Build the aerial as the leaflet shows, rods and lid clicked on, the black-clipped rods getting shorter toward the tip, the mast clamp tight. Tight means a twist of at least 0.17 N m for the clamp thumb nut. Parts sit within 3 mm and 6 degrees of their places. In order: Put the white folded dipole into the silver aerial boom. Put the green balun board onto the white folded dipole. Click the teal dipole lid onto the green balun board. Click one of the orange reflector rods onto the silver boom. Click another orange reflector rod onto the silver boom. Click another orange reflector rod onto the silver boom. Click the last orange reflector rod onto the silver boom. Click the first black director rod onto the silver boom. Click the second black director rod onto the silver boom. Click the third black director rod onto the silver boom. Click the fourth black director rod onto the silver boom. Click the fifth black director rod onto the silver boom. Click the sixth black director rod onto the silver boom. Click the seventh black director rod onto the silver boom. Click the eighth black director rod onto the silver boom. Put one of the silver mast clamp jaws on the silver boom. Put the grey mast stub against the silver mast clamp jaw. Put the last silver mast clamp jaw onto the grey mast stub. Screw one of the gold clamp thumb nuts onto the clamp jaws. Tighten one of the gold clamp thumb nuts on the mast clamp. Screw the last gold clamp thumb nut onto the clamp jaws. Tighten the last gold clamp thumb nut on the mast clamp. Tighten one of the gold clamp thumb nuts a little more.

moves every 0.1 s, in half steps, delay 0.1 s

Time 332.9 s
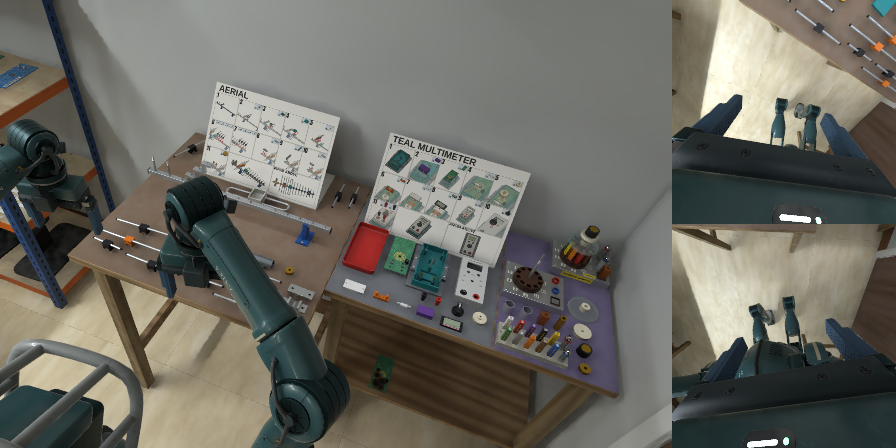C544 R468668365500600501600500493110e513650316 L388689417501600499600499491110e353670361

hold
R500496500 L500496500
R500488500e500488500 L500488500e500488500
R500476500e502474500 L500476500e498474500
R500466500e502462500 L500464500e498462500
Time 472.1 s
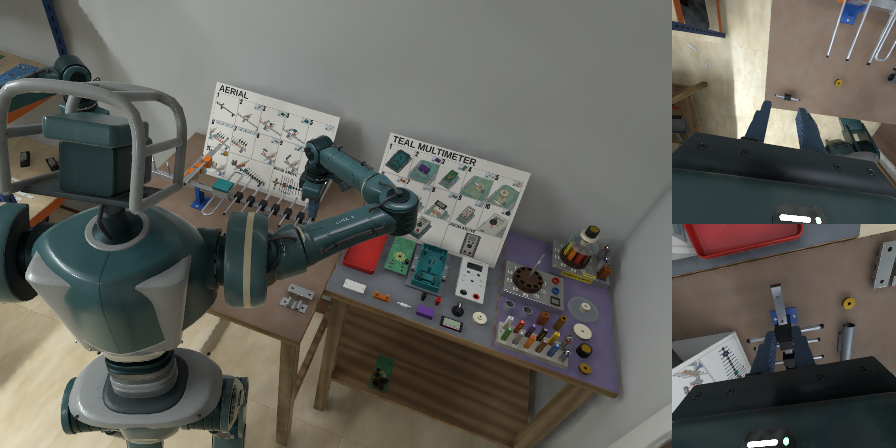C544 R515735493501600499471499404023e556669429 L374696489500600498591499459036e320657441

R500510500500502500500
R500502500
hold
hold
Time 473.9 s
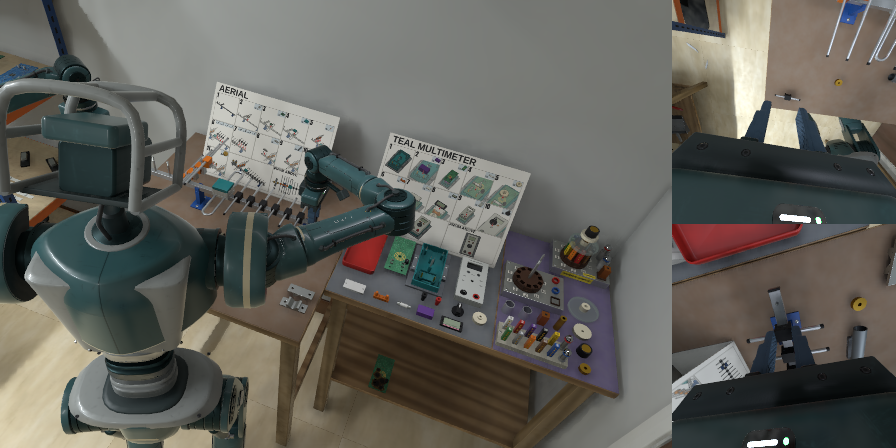C544 R515742493502600499468500405023e556671430 L374696489500600498591499459036e320657441

R500498500500500500509
hold
hold
R500498500 L500502498
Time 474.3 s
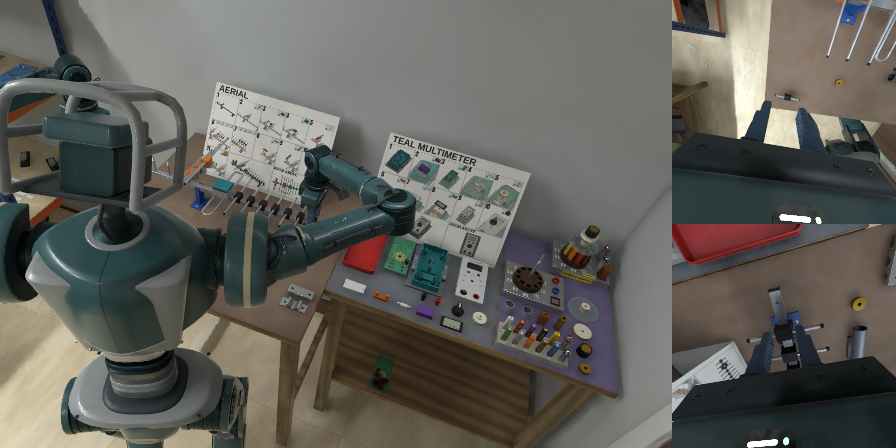C544 R515741493502600499468500405032e556671430 L374696489500600498591499459036e320657441

R498488500 L499514494
R498474502 L499528488
R503458510 L498548480
R510448517 L497564474
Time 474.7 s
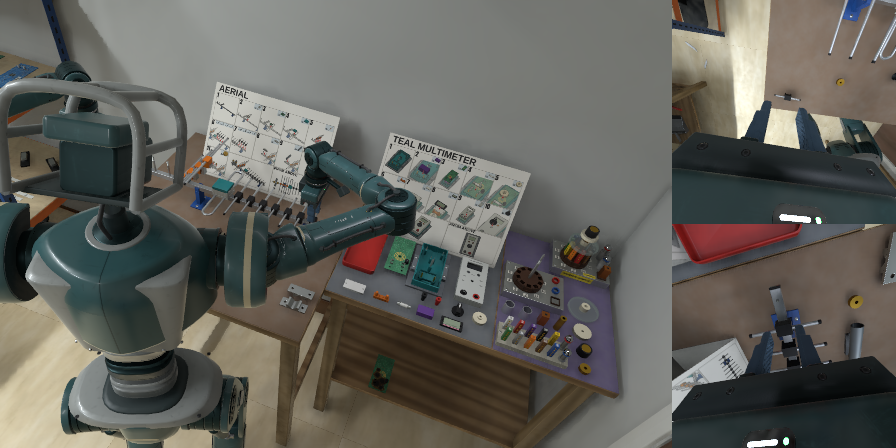C544 R515738493502600499468500405032e556670430 L374701487500600498591499459036e319658441

R515438527e495480507 L499584468
R517438532e491474511 L500594464
R513452529500500500500 L498598460
R510470517 L498598460
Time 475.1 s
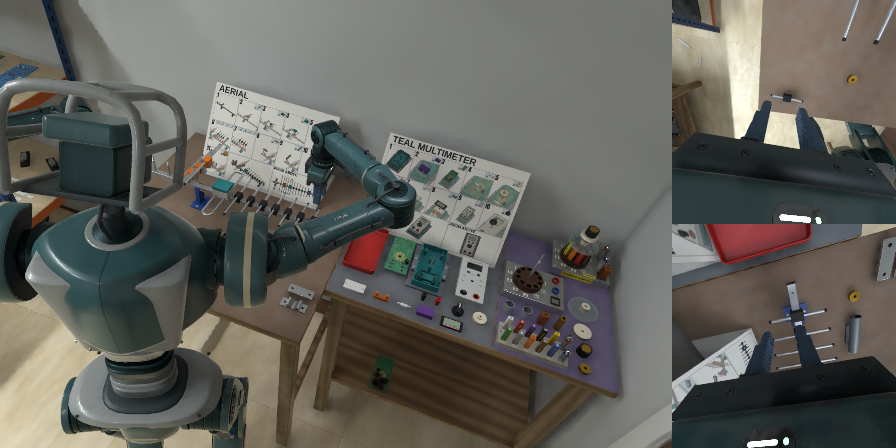C544 R518725499502600499468500405032e555666431 L374719480500600498591499459036e314666438

R505484510 L500598460e482536484
L500598460500498500500e491532489
L500594464
L499586470
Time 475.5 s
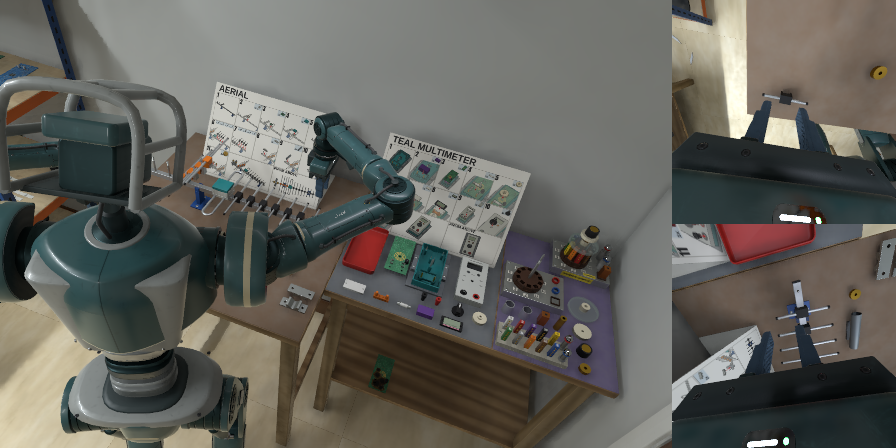C544 R519722501502600499468500405032e554664432 L374741471500600498591499460036e311674434

L500564480
L501542490
L502518498
R500500500500500502500
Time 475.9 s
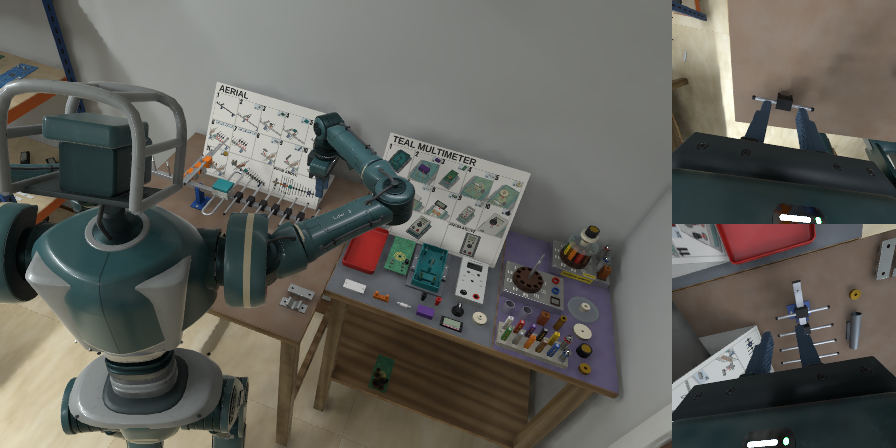C544 R519722501502600499468500405032e554665432 L374753468500600498591499460036e310680434

hold
hold
L500510502
L500520502500498500500
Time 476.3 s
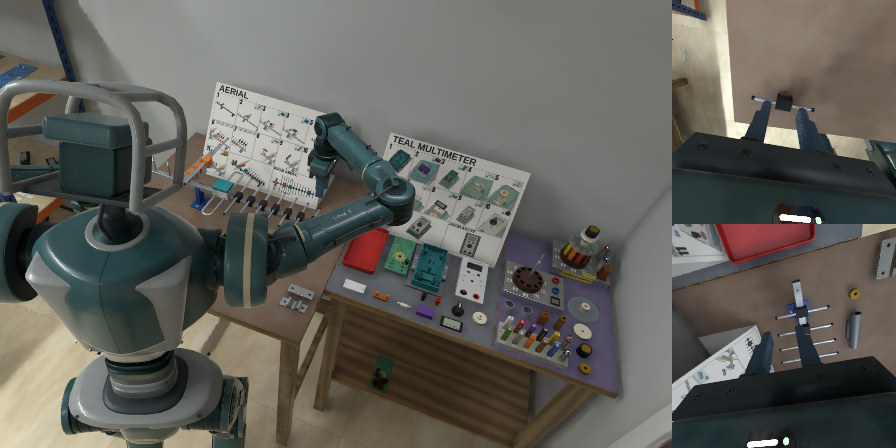C544 R519722501501600499468500405032e554665432 L374754468500600498592499460036e310680434

L500522502
L500518500
L500510500
hold
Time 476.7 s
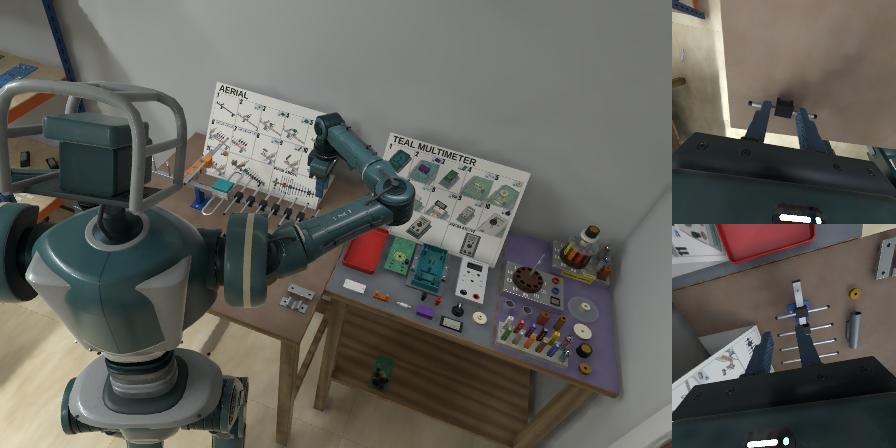C544 R519722501501600499468500405032e554665432 L374758468500600498592499460036e311682434

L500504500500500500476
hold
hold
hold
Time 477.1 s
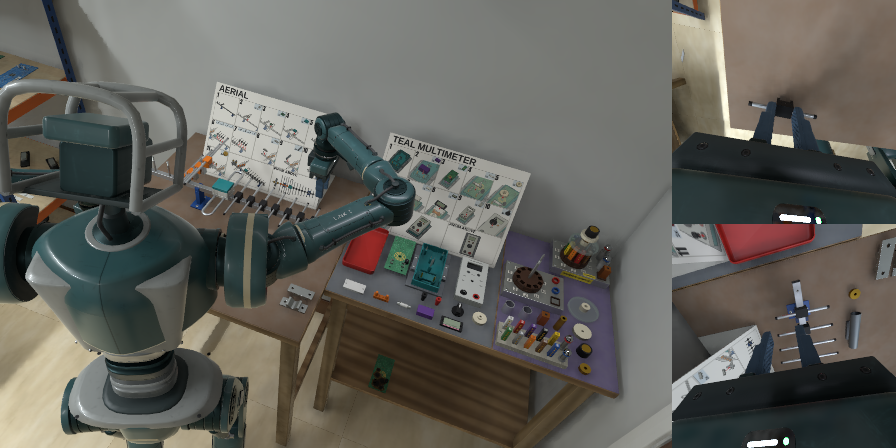C544 R519722501501600499468500405032e554665432 L374758468500600499592499460023e311682434

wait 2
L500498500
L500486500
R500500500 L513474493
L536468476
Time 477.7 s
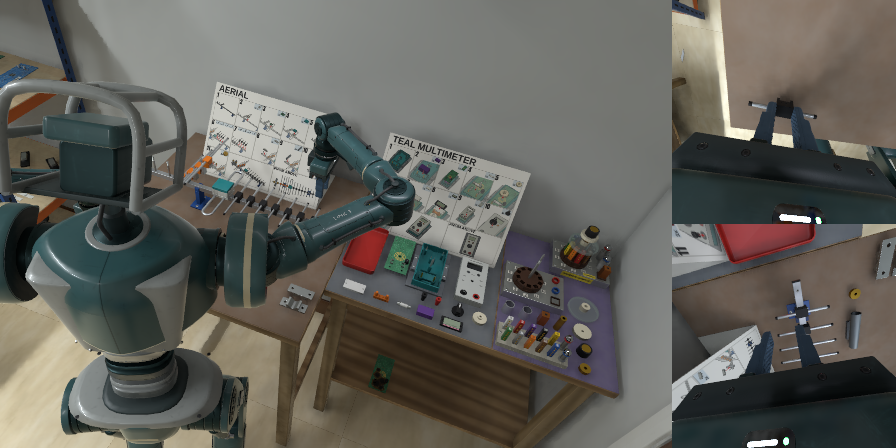C544 R519722501501600499468499405032e554665432 L374757468500600498592499460023e311682434

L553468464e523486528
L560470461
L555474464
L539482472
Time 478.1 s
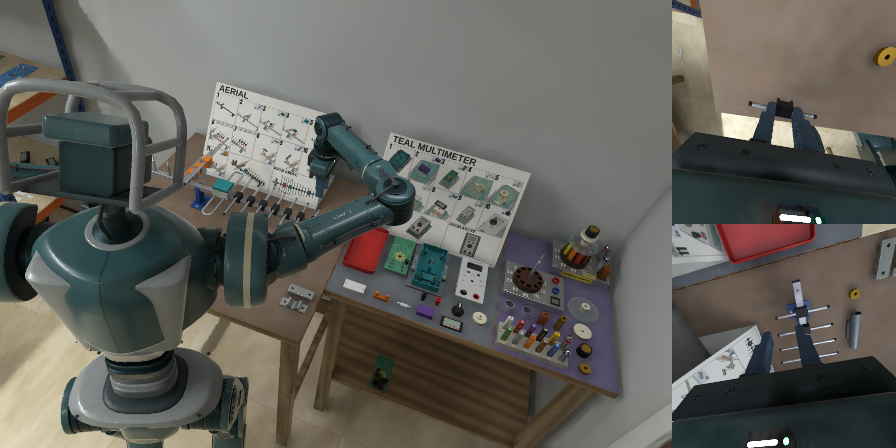C544 R519722501501600499468500405032e554665432 L384750461500600499592499460024e315679439

L524488483
hold
hold
hold
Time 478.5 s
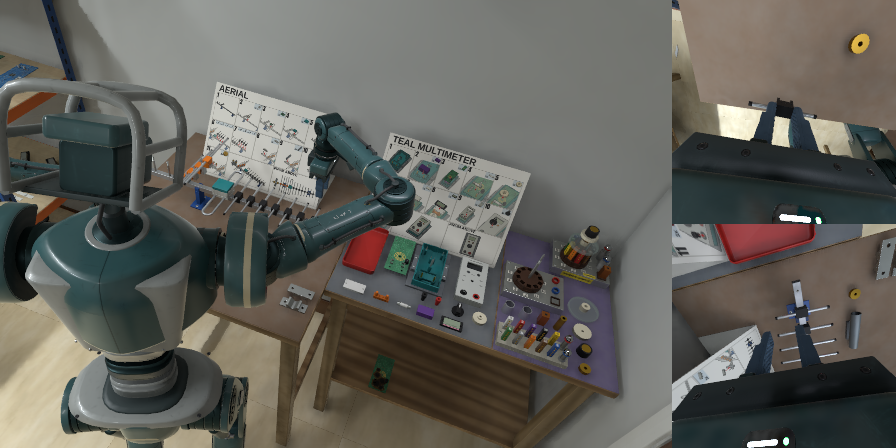C544 R519722501501600499468499405032e554665432 L390747457500600498592499460023e318679443

B500500497
L500500500 B499500490
B498500479
B497500467
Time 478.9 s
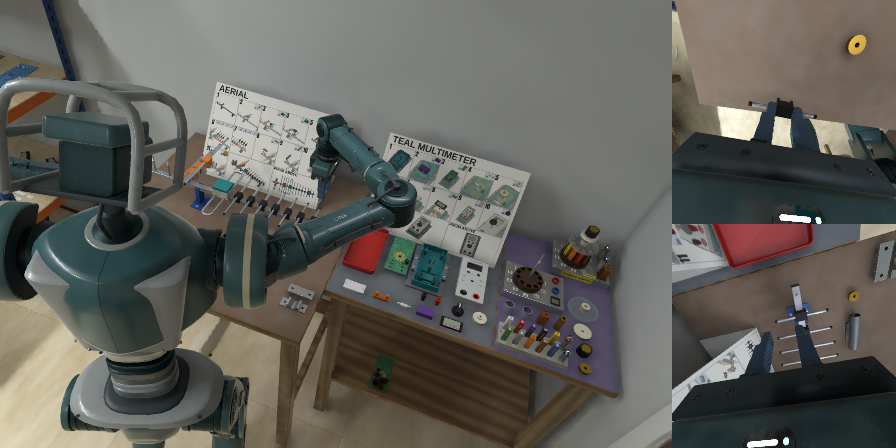C544 R522722499501600499466499406032e555665430 L391747458500600498591499459023e319679444

B496500456
B495500448
B495501440
B494501433
